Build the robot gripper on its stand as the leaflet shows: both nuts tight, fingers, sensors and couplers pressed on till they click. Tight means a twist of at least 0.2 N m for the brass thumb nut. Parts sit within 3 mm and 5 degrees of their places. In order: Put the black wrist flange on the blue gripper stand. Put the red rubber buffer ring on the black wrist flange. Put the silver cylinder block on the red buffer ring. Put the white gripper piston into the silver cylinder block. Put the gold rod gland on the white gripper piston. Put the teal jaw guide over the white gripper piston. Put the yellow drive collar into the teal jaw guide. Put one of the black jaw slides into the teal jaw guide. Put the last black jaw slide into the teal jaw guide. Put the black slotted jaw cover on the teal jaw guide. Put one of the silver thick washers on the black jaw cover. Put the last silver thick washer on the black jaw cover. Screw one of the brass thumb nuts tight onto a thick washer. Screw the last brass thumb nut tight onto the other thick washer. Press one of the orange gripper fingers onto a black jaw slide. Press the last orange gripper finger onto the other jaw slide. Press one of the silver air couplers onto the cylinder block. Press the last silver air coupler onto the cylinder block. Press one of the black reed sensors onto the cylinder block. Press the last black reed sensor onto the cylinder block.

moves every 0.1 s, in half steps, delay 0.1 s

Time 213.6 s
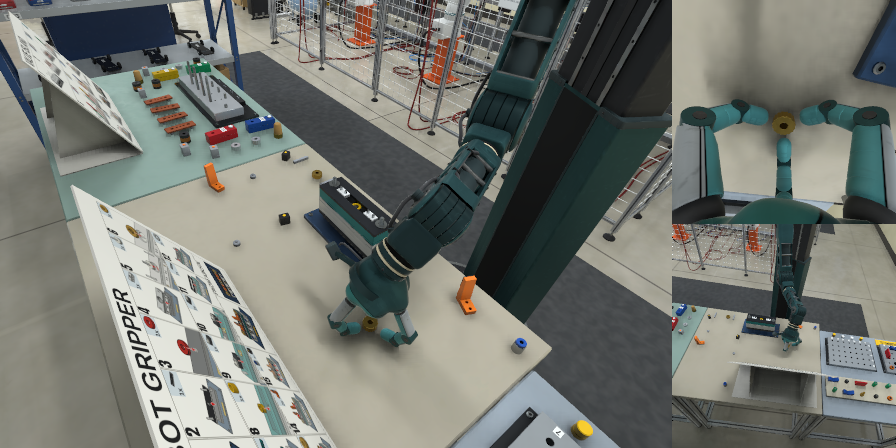C543 R523641334500600500595500531040t500472637i524514636m476514636e575578399

R497498507
hold
hold
hold
R499500502500498500500t500507500i495497500m505497500
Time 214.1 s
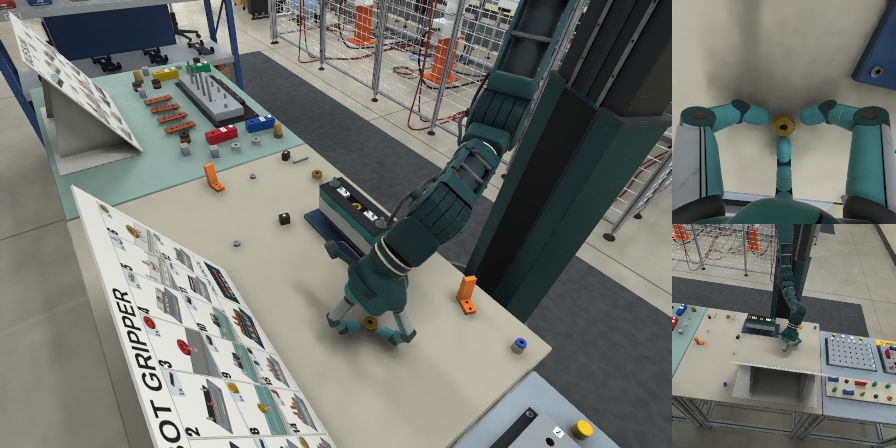C543 R523641335500600500595500531040t500472637i524514636m476514636e575578400

R499502502t500512500i490494500m510494500
Rt500506500i495497500m505497500
R501500503t500501498i497498498m503498498
Rt500503497i495497496m505497496
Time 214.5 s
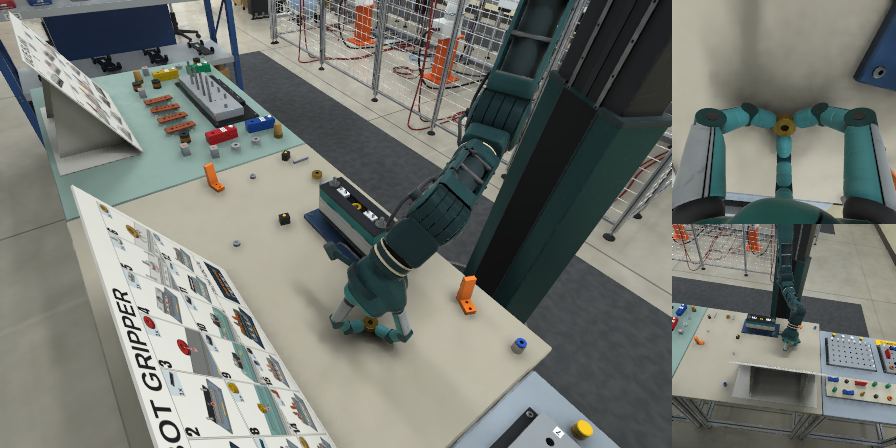C543 R523641334500600500595500532024t500480636i518510636m482510636e575578399

Rt500503498m504498497
Rt500502499i497498498
Rt500502499i497498498m503498498
Rt500503498i496498497m504497497
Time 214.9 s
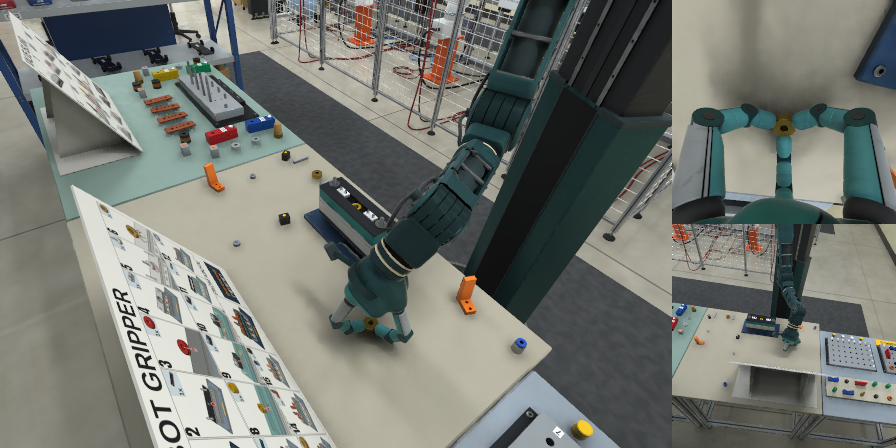C543 R523641334500600500595500532022t500481635i517510635m483510635e575578399

hold
Rt500505498i494497497m506497497
R500498504
R500492504
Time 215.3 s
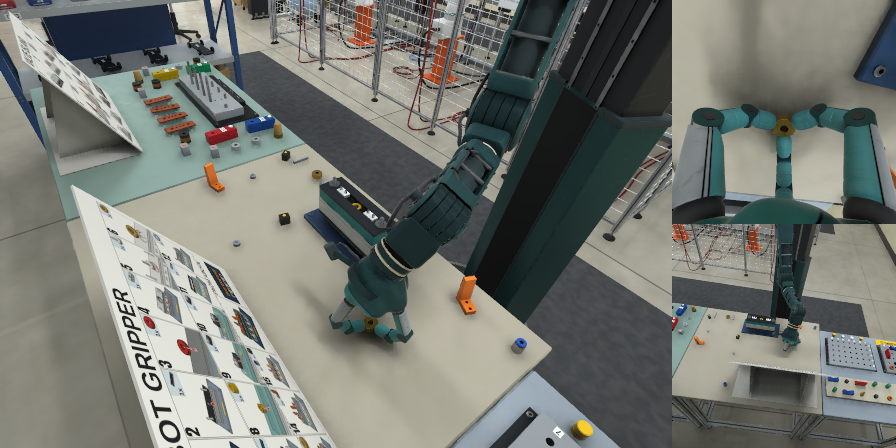C543 R523641334500600500595500532021t500482635i516509635m484509635e575578399

R500482504i493496497m506496497
R500470504t500505497
R500464504i493496496m507496496
R500476504
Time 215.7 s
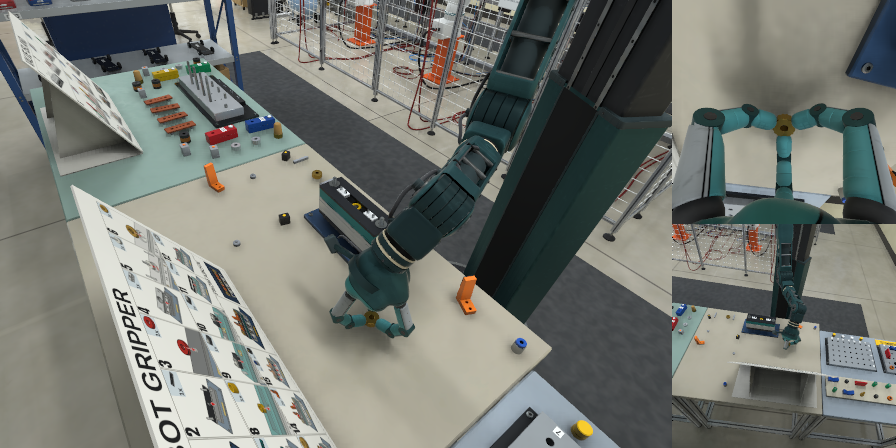C543 R523635334500600500595500532020t500482635i516509635m484509635e575578400

hold
hold
R499500502t500506497i492496495m508496495
R501498503
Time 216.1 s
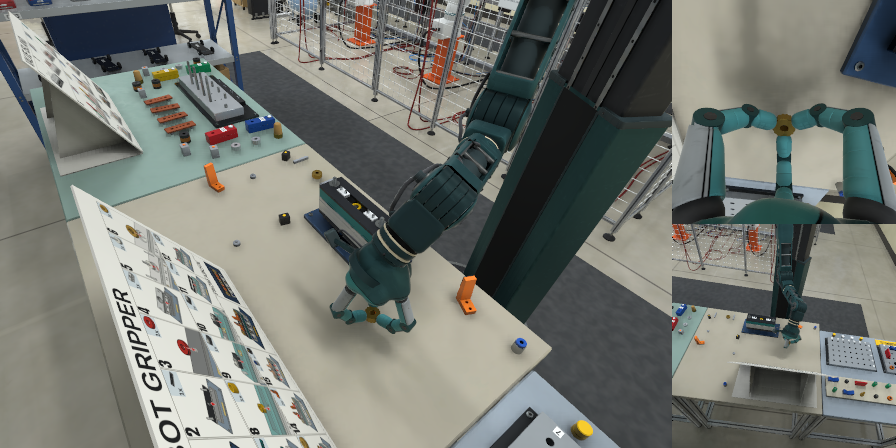C543 R523634334500600500595500532020t500482635i516509635m484509635e575578400

R500490504m508495495e495480476
R500478504i491495495e495466476
R500464504e495452476
R500454504e495446476
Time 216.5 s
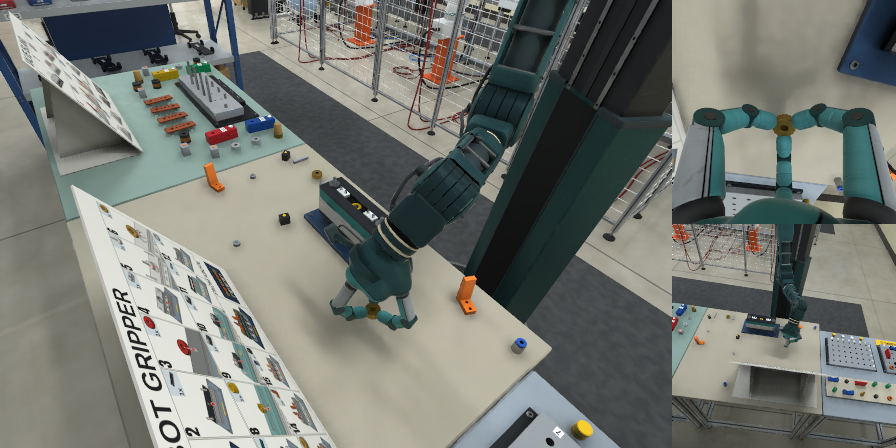C543 R523629334500600500595500532020t500482635i516509636m484509635e575573400

R500444504e493446475
R500450504e493448474
R501460503e493448474
R501464503e493448474
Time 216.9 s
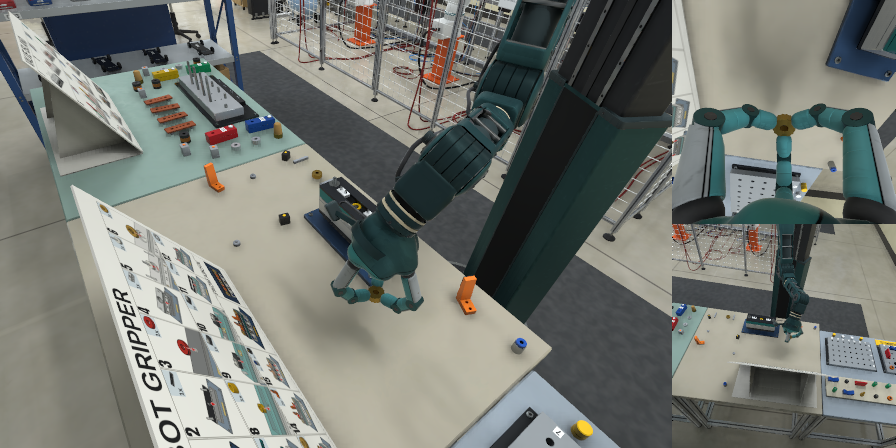C543 R523619334500600500595500532020t500482635i516509636m484509635e575564400

R500462504e493448474
R498458504e493448475
R500460504e493448474
R500470504e493448474
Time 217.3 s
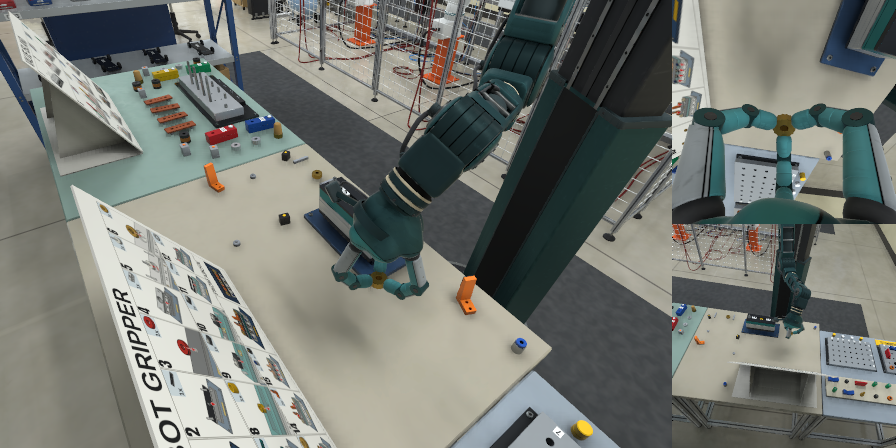C543 R523610334500600500595500532020t500482635i516509636m484509635e575555400

R500486504e493460474
hold
hold
hold
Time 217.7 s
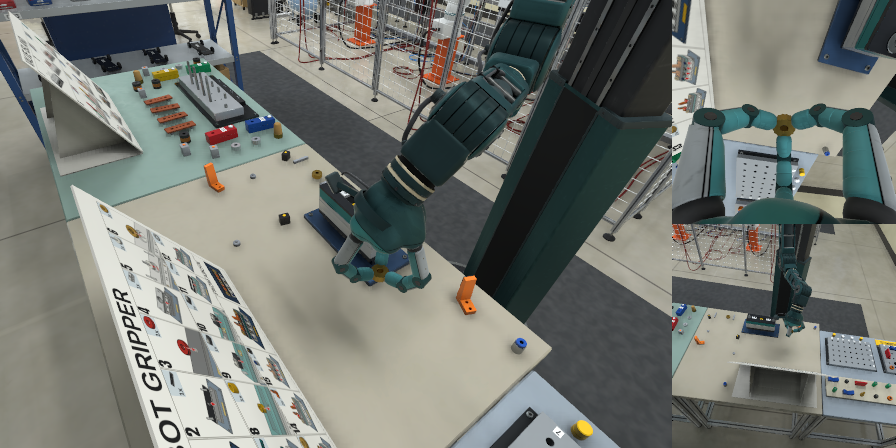C543 R523608334500600500595500532020t500482635i516509636m484509635e575552400

hold
R507494537
R511490574
R512490598499498502500
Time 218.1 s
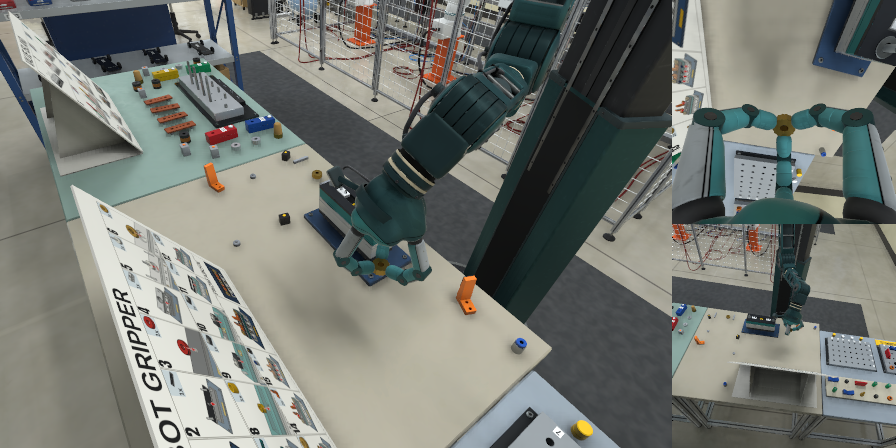C543 R524607341500600500595500532020t500482635i516509636m484509635e578554406

R514488609
R515490612500500500500
R514496605501502498500
R510512577501504498500i491496494
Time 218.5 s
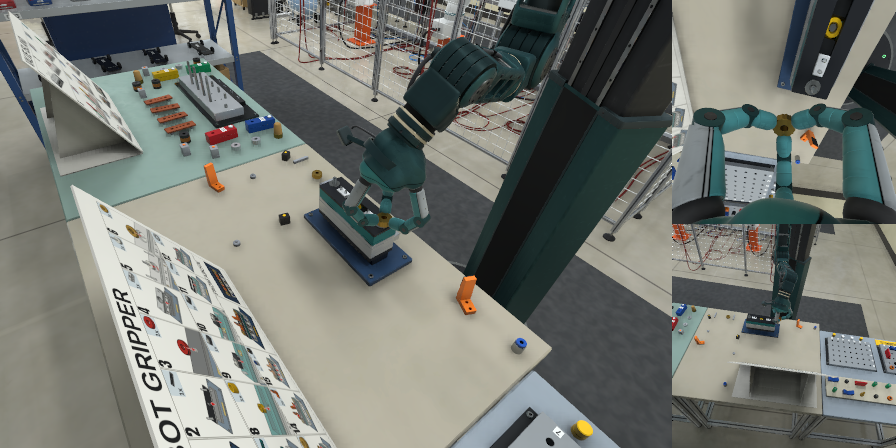C543 R527605365499600500595501532020t500482635i516509636m484509635e588558423

R506526548
R505524526
R504514512
hold
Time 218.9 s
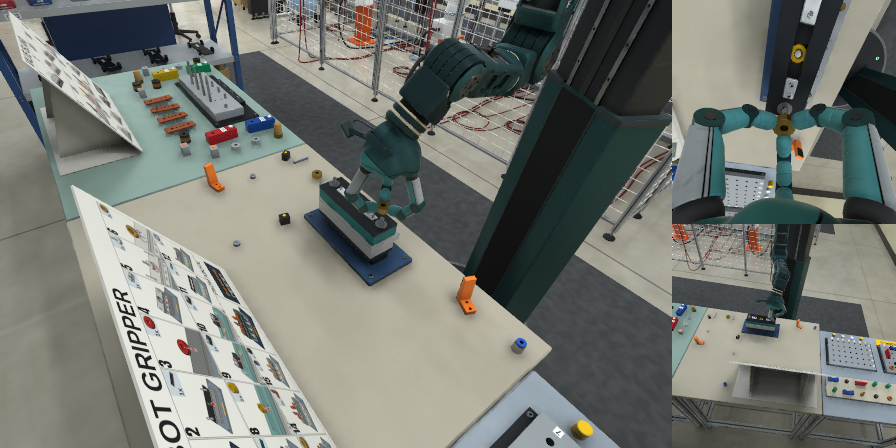C543 R528609371500600500595500531020t500482635i516509636m484509635e592559427

hold
R504500502
hold
hold
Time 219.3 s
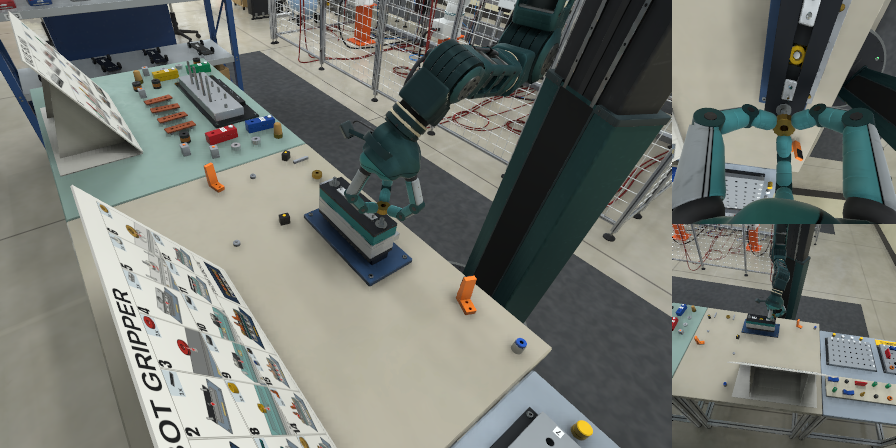C543 R528609372500600500595500531020t500482635i516509636m484509635e592559427

hold
hold
hold
hold
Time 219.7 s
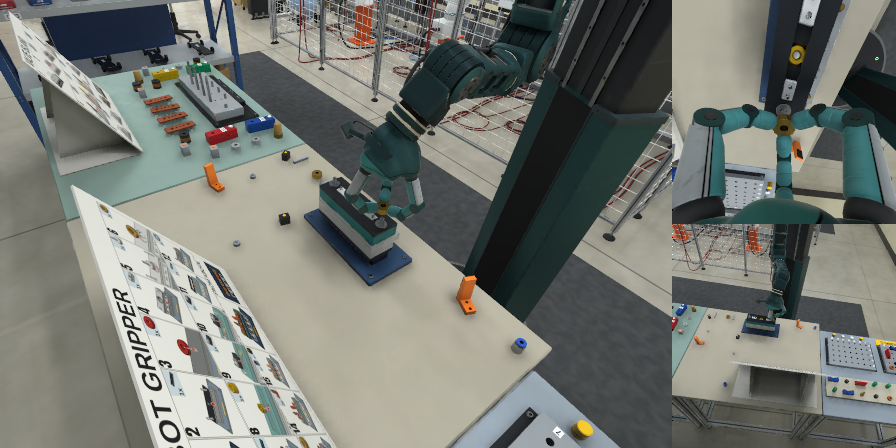C543 R528609372500600500595500531020t500482635i516509636m484509635e592559427

R504500500
hold
Ri491496494
Ri491496494
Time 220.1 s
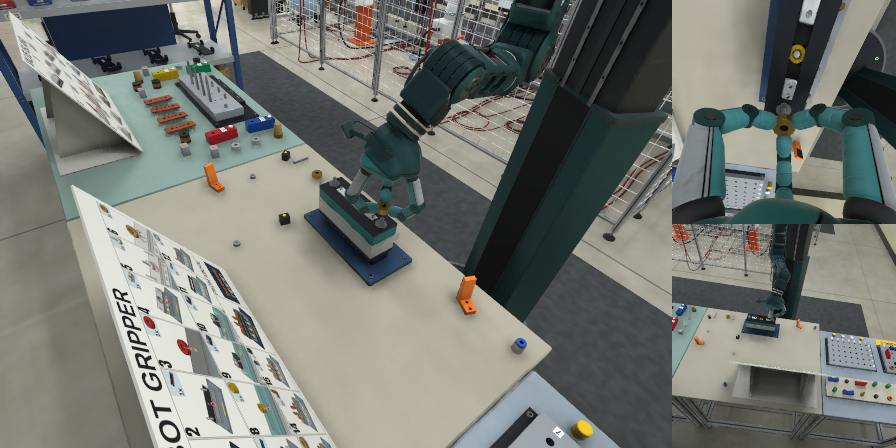C543 R528609371500600500595500531020t500482635i516509635m484509635e592559427

Ri491496494
R504502502i491496494
R504510500i491496494
R504516500i491496494
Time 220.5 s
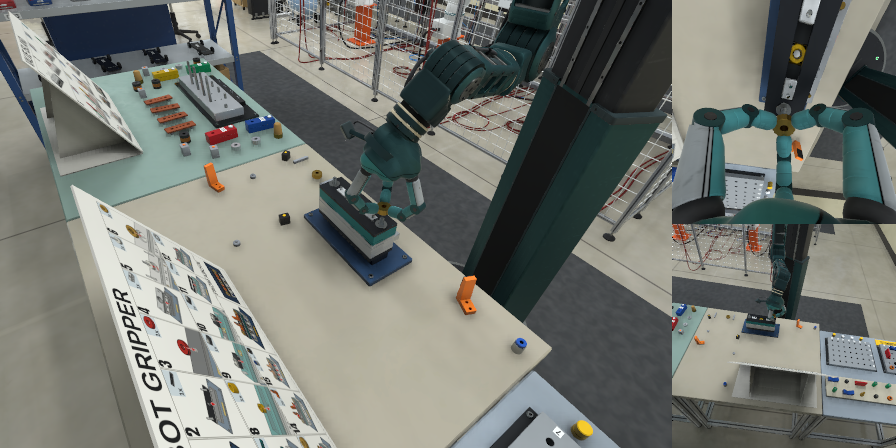C543 R528610371500600500595500531020t500482635i516509635m484509635e592559427

R504516502i491496494
R501512503i491496494
R501510503i491496494
R504510502i491496494
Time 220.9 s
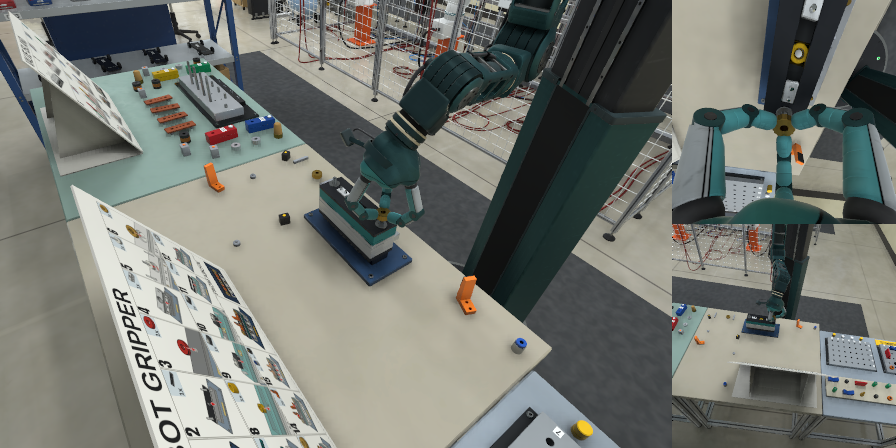C543 R528613371500600500595500531020t500482635i516509635m484509635e592559427

R504508502i491496494
R504508502i491496494
Ri491496494
Ri490496493
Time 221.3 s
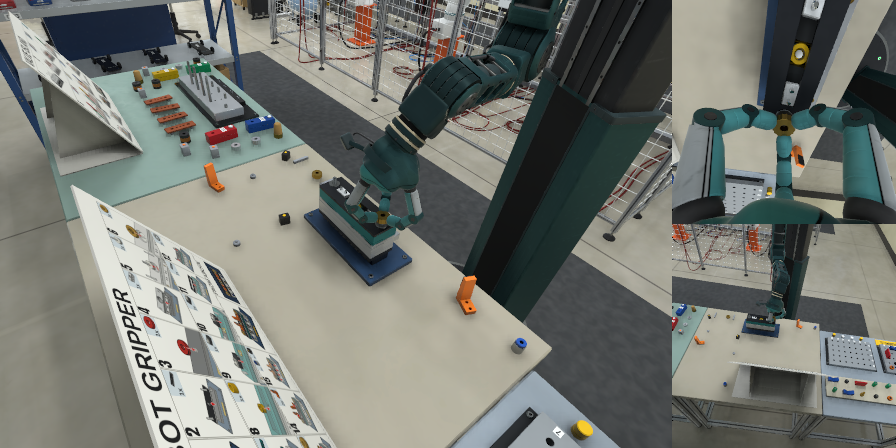C543 R528614371500600500595500531020t500482635i516509635m484509635e592559427

Ri490496493
Ri490496494
Rt500506496i491496494
Ri491496494
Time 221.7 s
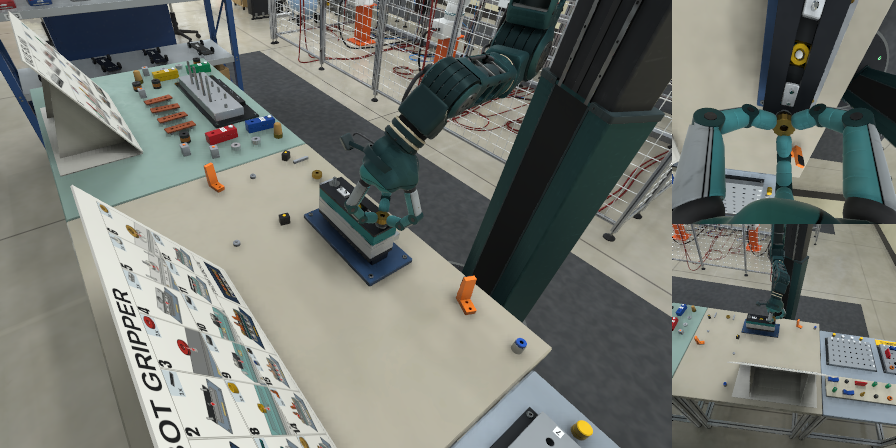C543 R528614371500600500595500531020t500482635i516509635m484509635e592559427

Ri490496494
Ri490496493
R504502502t500505497i493497495m506497496
Rt500502499i497499499m502499499
R504500502500498500500t500499500i501500500m499500500
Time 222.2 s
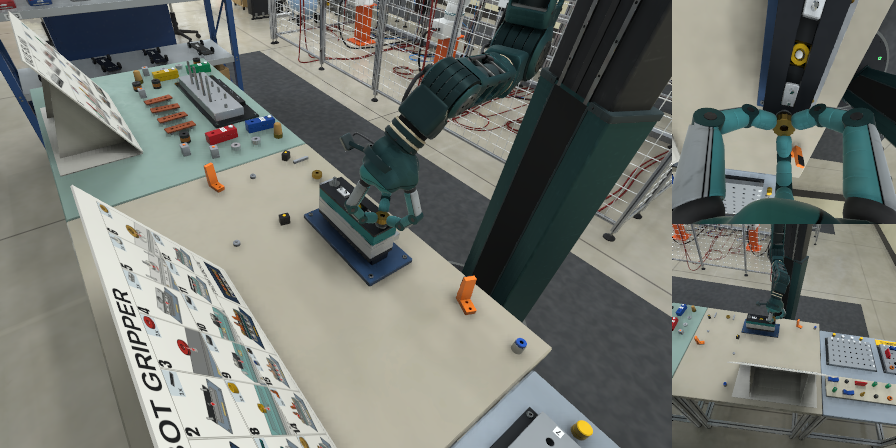C543 R528614371500600500595500531020t500481635i516509635m484509635e592559427

Rt500499500
R499502497500502500500t500498500i502501500m498501500
R482502475t500498500i502501500m498501500
R469502455t500494500i505503500m495503500
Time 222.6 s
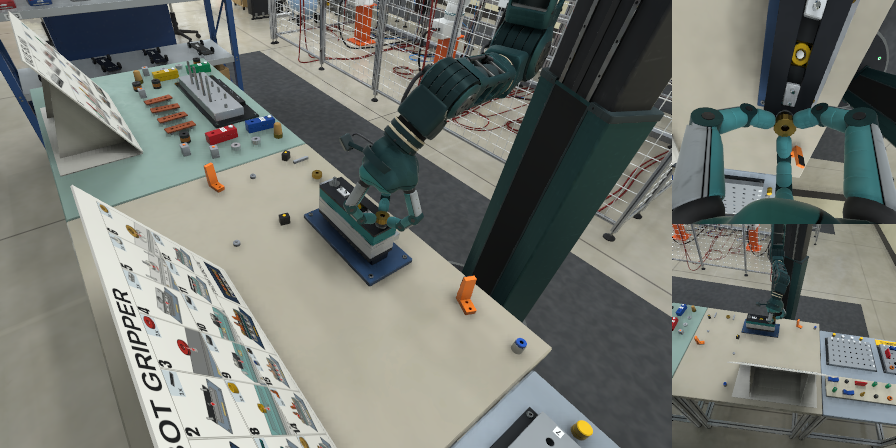C543 R527615370500600501595500530028t500479636i522513637m482511636e590559425

R482500465t500489502i507504499m490505501
R504500484t500490501i502501497
R517500494i499499496
R523500496i497498497
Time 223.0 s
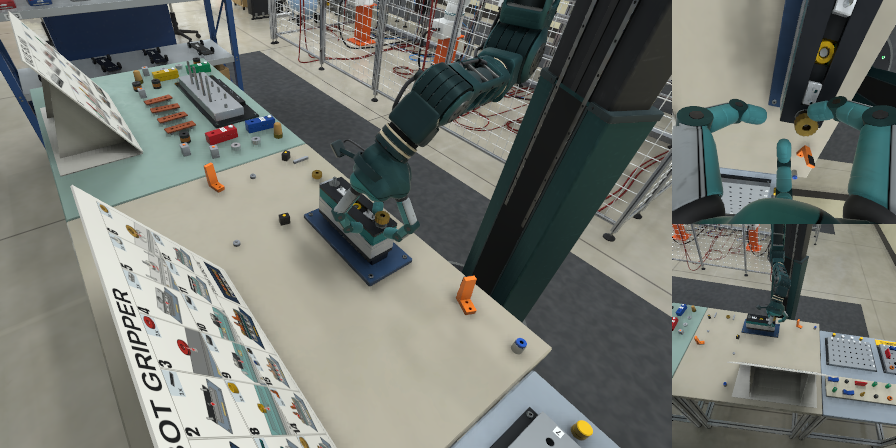C543 R525615366500600500595500531051t500468637i533519638m473516637e588558422

R526498495i495497497
R523498490i493496497
R519500484i492495497
R519500484i491495497
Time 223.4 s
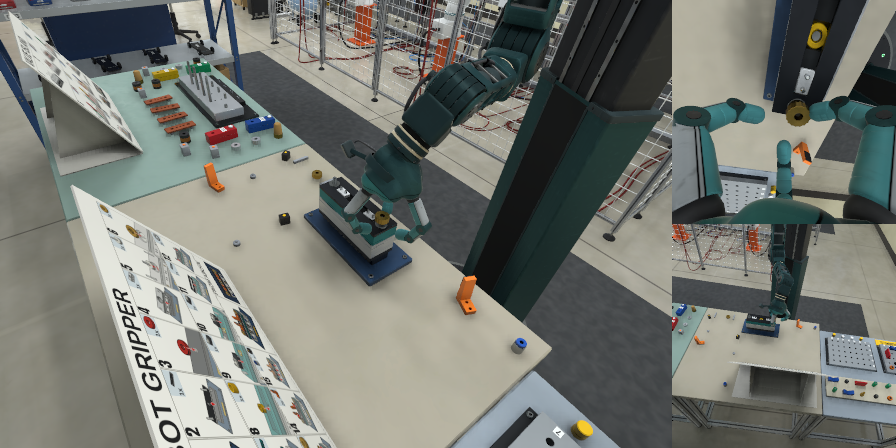C543 R530615365500600500595500531051t500468637i533519636m472516637e589559423

R533500509i491495497
R544500540i491495498
R528502542i498499501
R502500527i502501502
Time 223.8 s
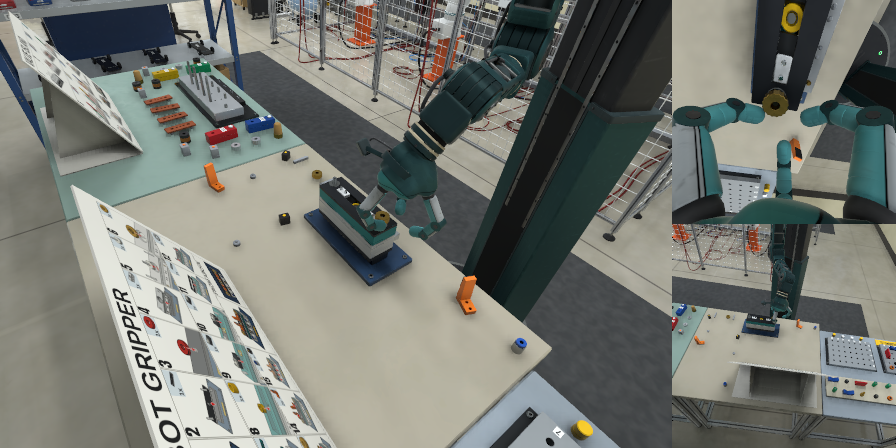C543 R536614369499600499595501531046t500466637i524514634m472516637e594559430

R488502523i504502502
R486504529t500503499
R490504535t500504498
R493502543
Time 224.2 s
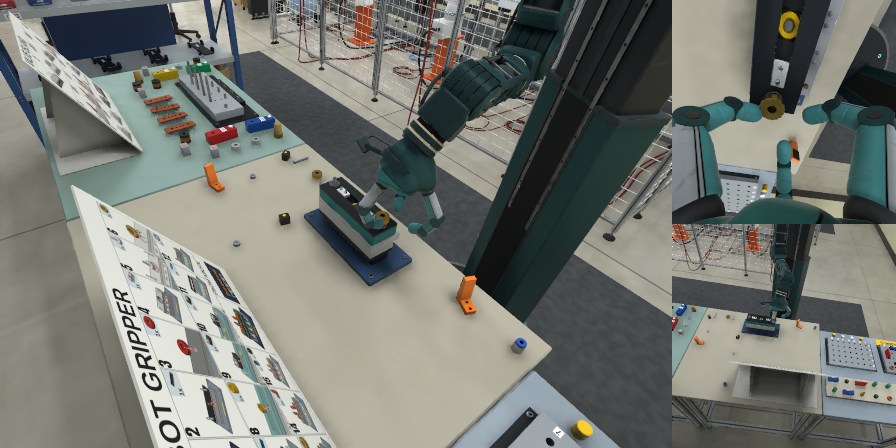C543 R534614370499600500595501532050t500464638i528516636m472516637e595559430

R499504549t500505498
R498504553t500508496
R469506550t500512495
R447506535t500514495
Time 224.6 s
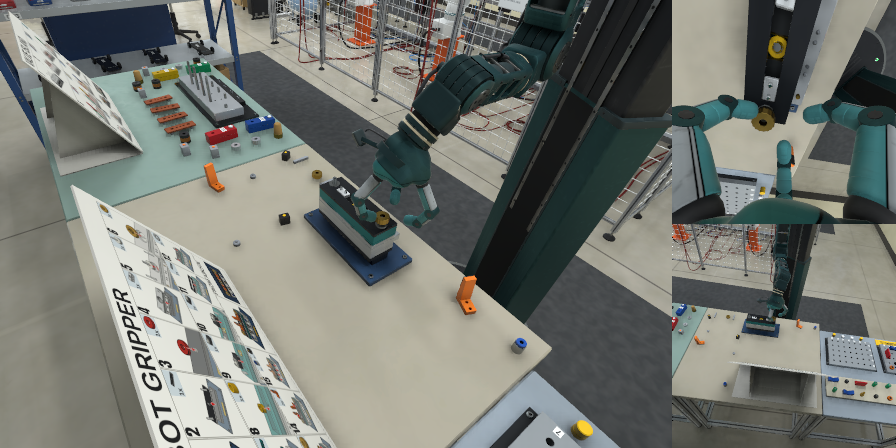C543 R531615377500600500595500531048t500467636i528516636m472516637e597559432

R457500504t500504499
R486500481t500498502
R495498470t500496502
R493498465t500497501
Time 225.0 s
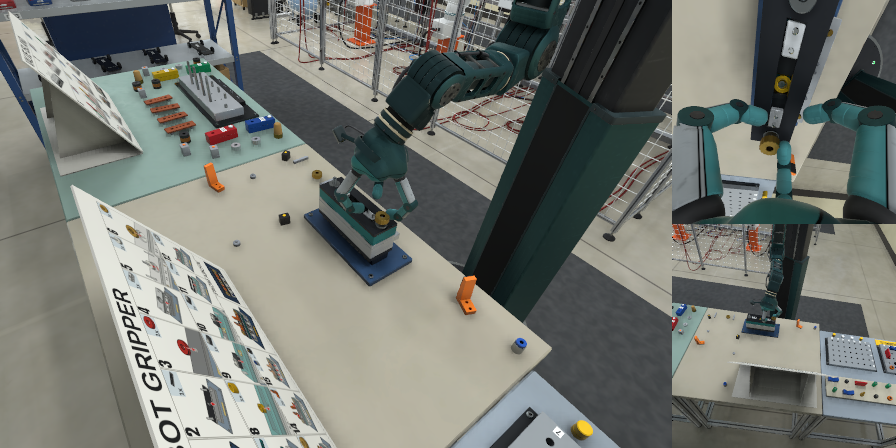C543 R526615379501600500595499531048t500470636i528516636m470517637e593559428

R486498464
R480500470m506497498
R474500483m508495497
R477500493m509495497
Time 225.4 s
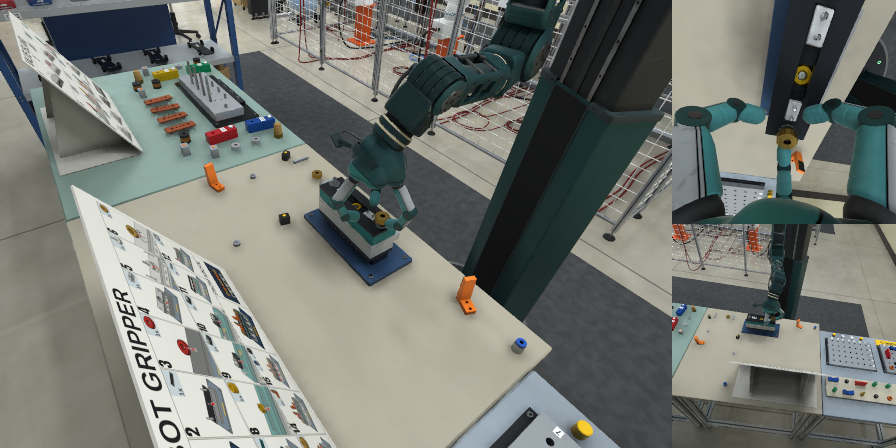C543 R522615372500600500595500531050t500468636i528516636m468518637e590559425

R495500474
R515500452
R521500470m499501500
R520502499m498501501
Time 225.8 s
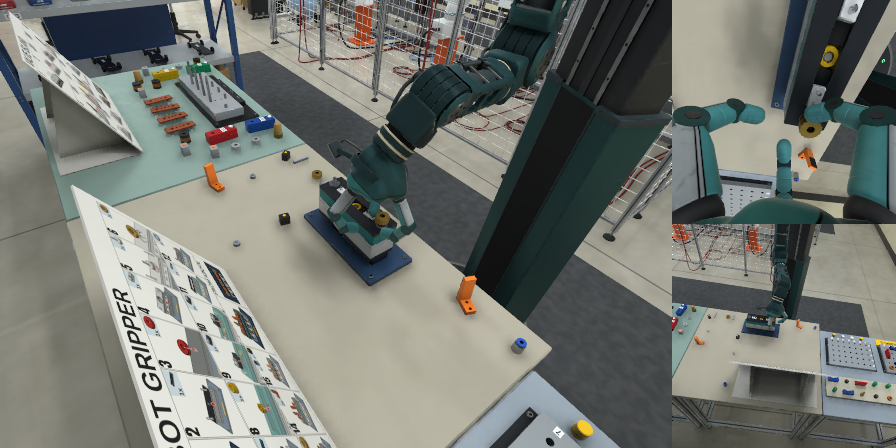C543 R523614365499600501595501531050t500468636i533519638m475515635e587558421

R527504507i494497498m497501501
R528502500i493496498
R529502492i493496498
R528502485i493496498
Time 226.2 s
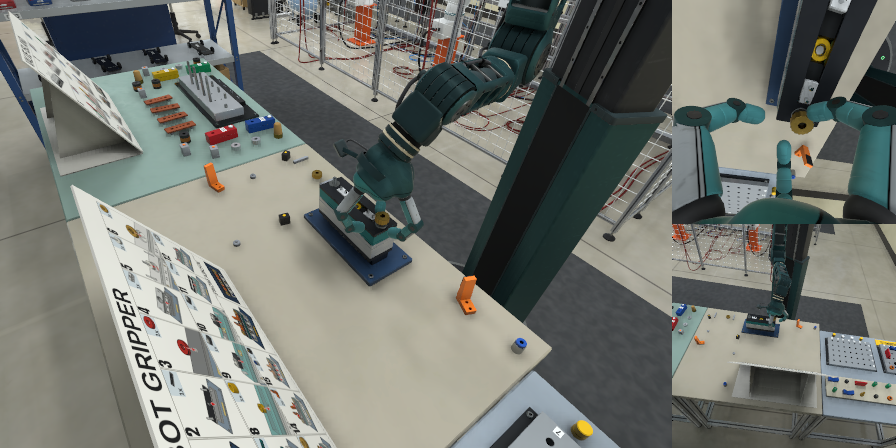C543 R527615367500600500595500531050t500468636i531518637m472516636e589558423

R527502476i493496498
R530500473i493496498
R543500500i491495497
R548500535
